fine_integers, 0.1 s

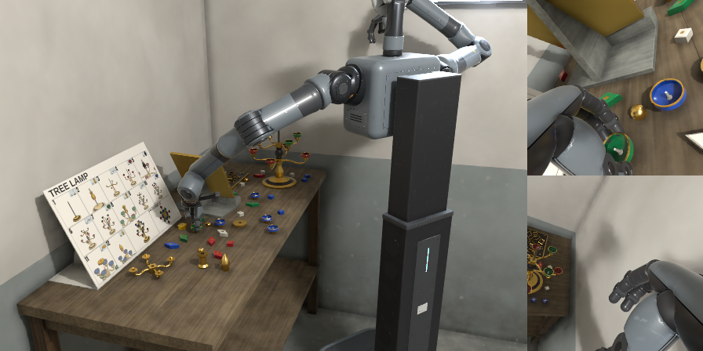R 422 -291 642, 0 1 -100, 99 16 1, 58, tips 17 10 123, 27 84 124, 6 84 124, -13 40 66. L 418 565 27, 0 1 -100, -94 34 0, 32, tips 17 -23 123, 26 -70 124, 6 -72 124, -13 -42 57. Base. Camera -1143 1171 810, 82 -47 -34, -50 -86 -2
42162,-29094,64247,-20362,-23875,-185,5753,1695,974,12337,2691,8354,12446,560,8401,12418,-1310,4006,6619,41847,56493,2652,-17975,25675,143,3165,1699,-2294,12318,2566,-7038,12444,560,-7180,12413,-1346,-4187,5698,0,0,0

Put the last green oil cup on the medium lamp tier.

42188,-29060,64247,-20362,-23876,-180,5725,1694,1045,12336,2709,8295,12445,560,8414,12421,-1323,3991,6578,41853,56498,3638,-17989,25682,154,1716,1890,-4022,11904,2482,-6199,12319,560,-6327,12181,-1326,-4123,5739,-1,2,4
